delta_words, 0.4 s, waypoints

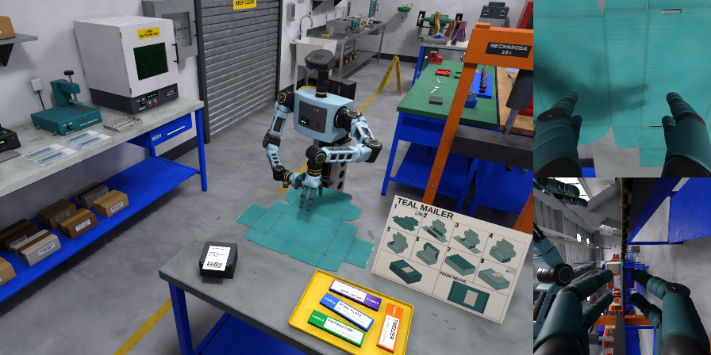R 254 946 1495, 76 1 -65, 0 100 1, 23, tips 19 -19 131, 19 20 131, -19 20 131, -19 -20 131. L 216 860 1262, 0 100 0, -49 0 -87, 112, tips 19 66 131, 19 -66 131, -19 -66 131, -19 66 131. Base. Camera 950, 1 51 86, 100 -2 0

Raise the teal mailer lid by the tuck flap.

R close 13t500508500i500493500m500492500r500508500 L right 0i500500500m500500500r500500500 B500500500
